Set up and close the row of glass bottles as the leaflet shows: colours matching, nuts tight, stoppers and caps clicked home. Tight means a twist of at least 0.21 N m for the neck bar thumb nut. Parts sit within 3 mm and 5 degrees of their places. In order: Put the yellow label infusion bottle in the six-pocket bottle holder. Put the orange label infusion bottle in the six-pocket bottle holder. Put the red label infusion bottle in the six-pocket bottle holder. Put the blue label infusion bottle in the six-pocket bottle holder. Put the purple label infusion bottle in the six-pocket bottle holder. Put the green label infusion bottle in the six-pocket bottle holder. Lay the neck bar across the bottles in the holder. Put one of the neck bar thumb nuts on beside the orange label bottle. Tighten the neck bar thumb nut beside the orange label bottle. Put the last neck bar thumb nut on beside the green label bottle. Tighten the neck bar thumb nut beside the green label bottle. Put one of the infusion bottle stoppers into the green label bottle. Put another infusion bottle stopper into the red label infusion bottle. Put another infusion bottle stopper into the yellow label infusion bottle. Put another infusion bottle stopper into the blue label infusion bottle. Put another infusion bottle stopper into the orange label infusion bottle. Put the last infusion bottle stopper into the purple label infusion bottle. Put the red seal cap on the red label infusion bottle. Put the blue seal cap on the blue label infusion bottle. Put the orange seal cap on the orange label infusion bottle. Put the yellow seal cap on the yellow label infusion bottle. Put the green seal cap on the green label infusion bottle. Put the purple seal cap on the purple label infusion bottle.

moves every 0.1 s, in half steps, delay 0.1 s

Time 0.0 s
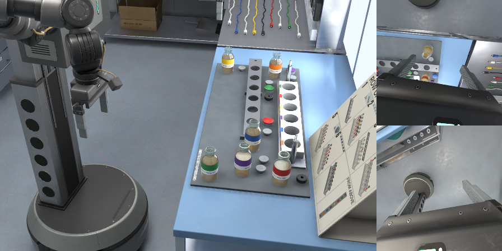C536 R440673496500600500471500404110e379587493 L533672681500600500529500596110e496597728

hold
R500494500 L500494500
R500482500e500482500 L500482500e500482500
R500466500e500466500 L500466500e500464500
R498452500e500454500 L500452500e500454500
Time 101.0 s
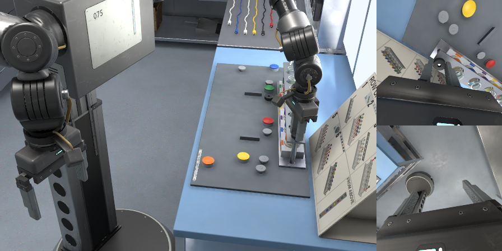C536 R441653406500600500446500416110e382567420 L579701519500600500479500598029e558600570

L500500500500500500510
hold
hold
L500500502500492500500
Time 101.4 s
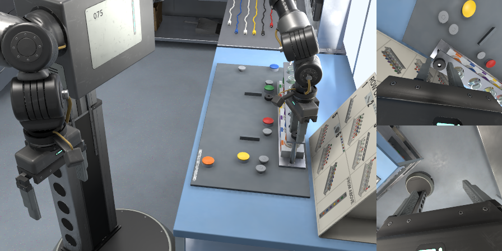C536 R441653406500600500446500416110e382567420 L578701519500600500479500598039e558600570

L500500502500454500500
L500500500500412500500
L500500500500392500500
L500500500500386500500
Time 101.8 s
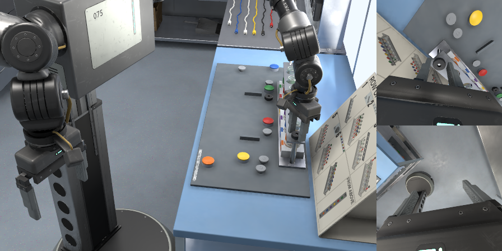C536 R441653407500600500446500416110e382567420 L579701519500600500449500586039e559603571

L500500500500386500500
L500500500500388500500
L500500502500388500500
L500500502500388500500
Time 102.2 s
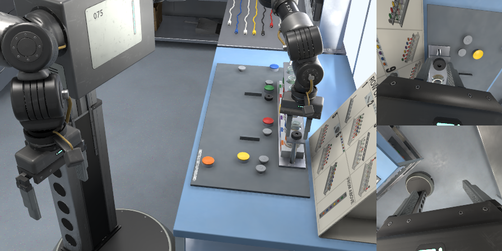C536 R441653406500600500446500416110e382567420 L579701519500600500402500519039e560608573

L500500502500386500500e502510504
L500500500500388500500e500496500
L498500498500386500500e500494500
L498500500500386500500e500498500
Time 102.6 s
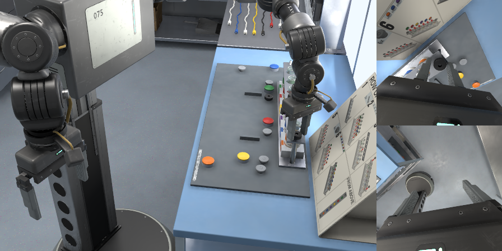C536 R441653407500600500446500416110e382567420 L579701519500600500419500441039e561611574

L500500500500388500500e500500500
L500500502500386500500e500502500
L500500500500386500500e500498500
L500498500500388500500e500498500
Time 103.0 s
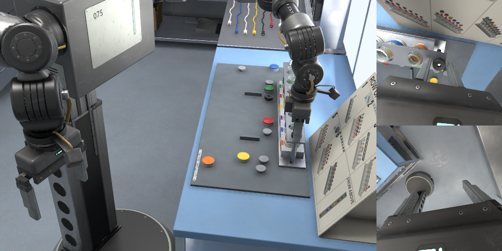C536 R441653406500600500446500416110e382567420 L579701519500600500490500400039e561611574

L500500500500388500500e500498500
L500500500500386500500e500500500
L500500500500388500500e500498500
L500498500500388500500e500498500
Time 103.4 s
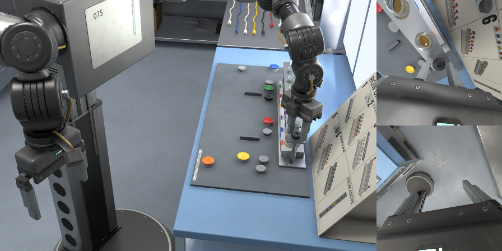C536 R441653406500600500446500416110e382567420 L579701519500600500567500426039e561610574

L500498500500388502500e500502498
L500500500500386502500e500502498
L500502502500386500500e500502500
L500500502500388500500e500498502
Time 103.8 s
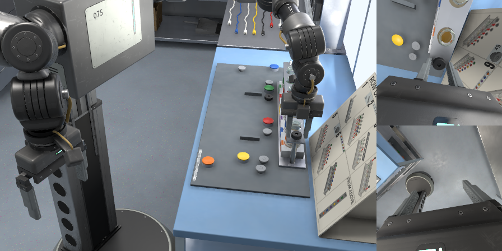C536 R441652406500600500446500416110e382567420 L579701519500600500599500489039e561610573

L500498500500386500500e500498500
L500498500500386500500e502502504
L498500500500388500500
L500502500500396500500
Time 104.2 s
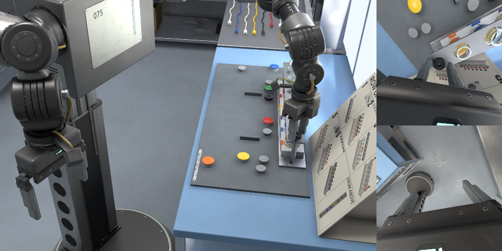C536 R441652406500600500446500416110e382567420 L579701519500600500568500574039e561611574

L500502502500434500500
L500500502500476500500
hold
hold
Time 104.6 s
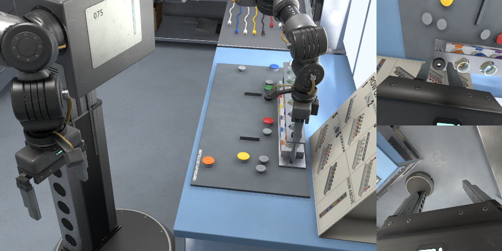C536 R441653406500600500446500416110e382567420 L579701520500600500523500597039e561614574

hold
hold
L500500500500500500481
hold
hold
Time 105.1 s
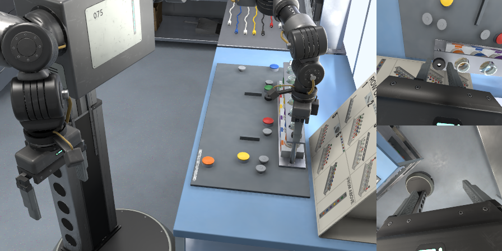C536 R441653406500600500446500416110e382567420 L579701519500600500524500597037e561614574

hold
hold
hold
L500500500500524500500
L500500500500568500500e498480496
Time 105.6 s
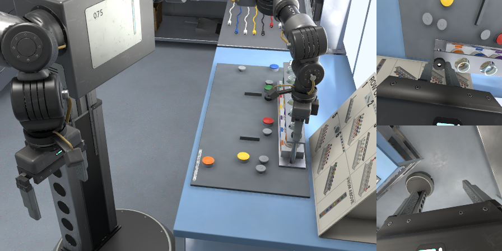C536 R441653406500600500446500416110e382567420 L579701519500600500525500597028e561614574

L500500500500602500500
L500500500500612500500
L500500500500614500500
L500500500500612500500e496472496
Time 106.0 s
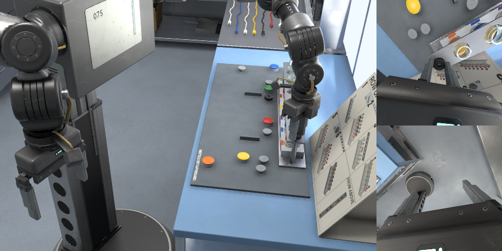C536 R441653406500600500446500416110e382567420 L579701519500600500583500555028e561610573

L500500500500612500500
L500500502500612500500
L500500502500612500500
L500500502500612500500e495484494
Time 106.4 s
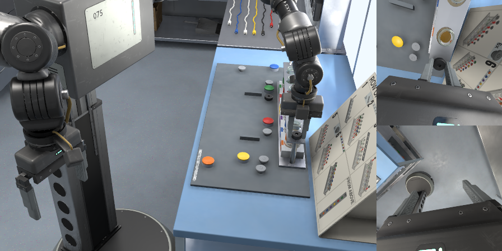C536 R441653406500600500446500416110e382567420 L579701519500600500597500476028e559605572

L500500502500612500500e500498500
L500500500500612498500e502506504
L500500500500614498500
L500500500500612500500e498494498
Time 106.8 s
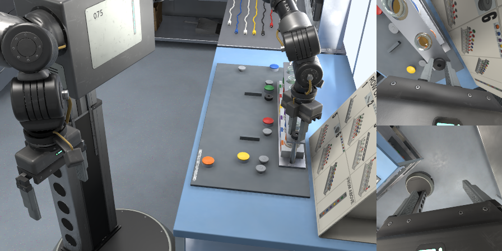C536 R441653406500600500446500416110e382567420 L578701519500600500548500412028e559604572

L500500500500614500500e502506504
L502500500500614500500
L502500500500614500500e500500500
L502500500500612500500e500500502
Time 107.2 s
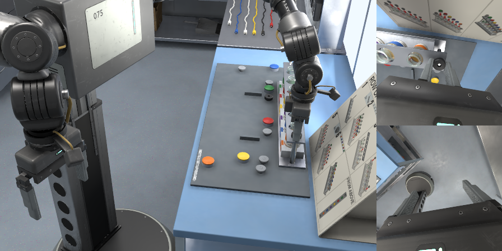C536 R441653407500600500446500416110e382567420 L578701519500600500477500403028e559603571

L502500500500612500500e503504506
L500500500500614500500
L500500500500614500500e500498500
L500500500500614500500e500500502
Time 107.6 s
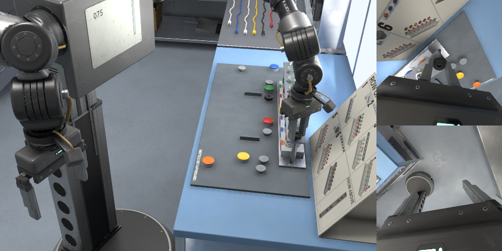C536 R441652407500600500446500416110e382567420 L579701519500600500413500451028e559603571

L500500500500614500500e500500502
L500500500500612500500e500498502
L500500500500614500500e502504502
L500500500500612500500
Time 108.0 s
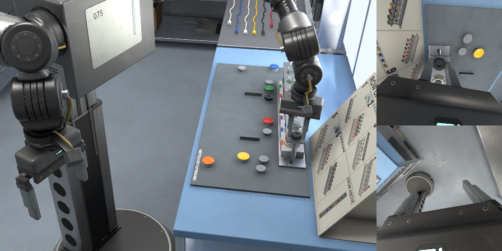C536 R441652406500600500446500416110e382567420 L579701519500600500409500542028e559603571

L500500500500612500500
L500500500500614500500
L500500500500590500500
L500500500500542500500
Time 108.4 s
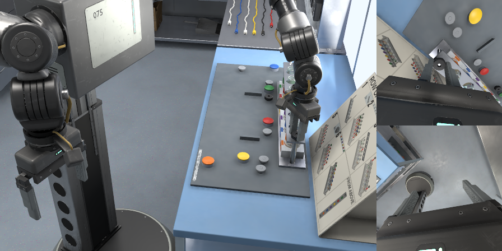C536 R441653406500600500446500416110e382567420 L579701519500600500468500595028e558600570

L500500500500512500500
hold
hold
L500500500500500500515
L500500500500500500511
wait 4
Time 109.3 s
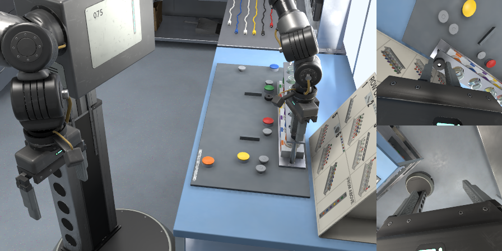C536 R441653407500600500446500416110e382567420 L579701519500600500479500598028e557599569

hold
hold
L500500500500476500500
L500500500500432500500
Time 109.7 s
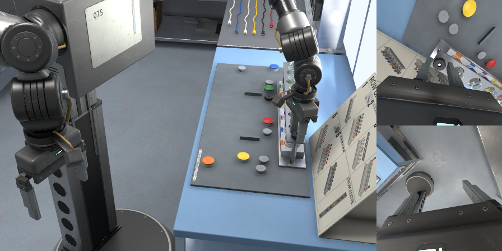C536 R441653406500600500446500416110e382567420 L579701519500600500479500598039e557599569

L500500502500400500500
L500500502500392500500
L500500500500390500500
L500500500500390500500
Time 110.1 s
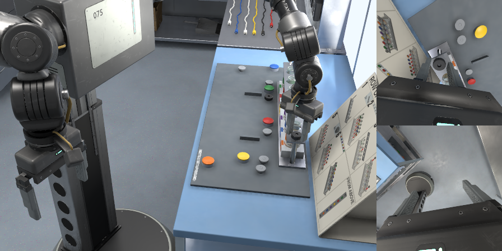C536 R441653406500600500446500416110e382567420 L579701519500600500426500567039e559603571

L500500502500390500500
L498500500500388500500
L500500500500390500500
L500500502500392500500e502514504
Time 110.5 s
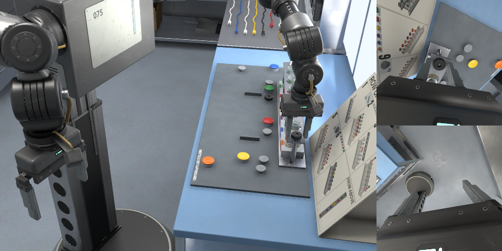C536 R441653406500600500446500416110e382567420 L579701519500600500400500501039e561609573

L500500500500390500500
L500500500500392500500e500500500
L500500500500388500500e500498500
L500498500500392500500e500498500
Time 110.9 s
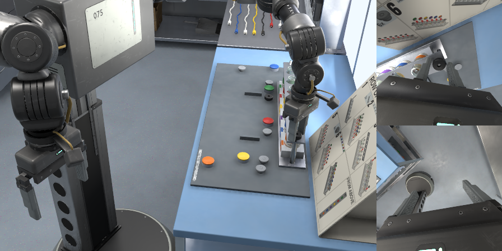C536 R441653407500600500446500416110e382567420 L579701519500600500430500428039e561611574

L498500500500390500500e500498500
L500500500500388500500e500496500
L500500500500390500500e500498500
L500500500500390500500e500498500
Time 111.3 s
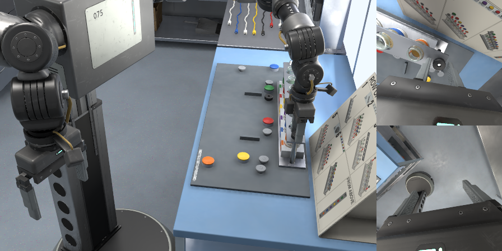C536 R441653407500600500446500416110e382567420 L579701519500600500513500401039e561611574

L500500500500390500500e500498500
L500500500500390500500e500498500
L500500500500390500500
L500498500500390500500e500500500
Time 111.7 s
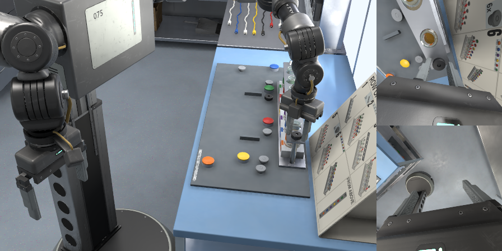C536 R441653406500600500446500416110e382567420 L579701519500600500581500442039e561610574

L500500502500390500500e500498500
L500500500500390500500e500494500
L498500500498388502500e500498502
L498498500498388500500e500500502
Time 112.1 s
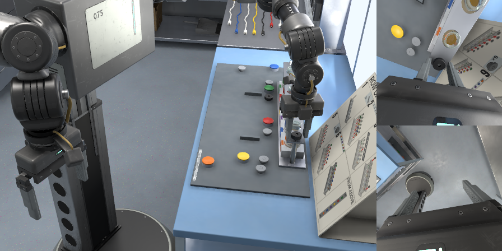C536 R441652406500600500446500416110e382567420 L579701519500600500598500518039e561611574

L500498502500414500500
L500500502500458500500
hold
hold
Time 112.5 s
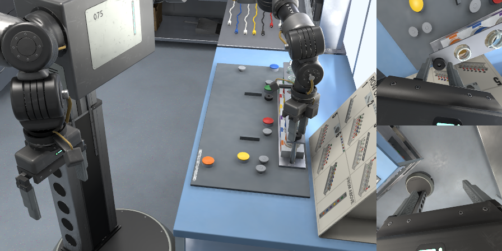C536 R441653406500600500446500416110e382567420 L579701519500600500571500571039e561611574

hold
L500500500500500500481
hold
hold
hold
